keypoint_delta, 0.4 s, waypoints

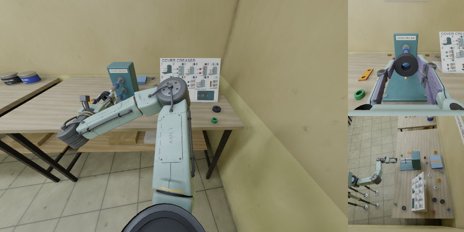R -341 305 506, -2 0 100, 100 0 2, 52. Base. Head -12 40. Camera 476, 0 64 76, 100 0 0

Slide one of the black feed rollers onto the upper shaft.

R500502511510498501489498501 B500500500
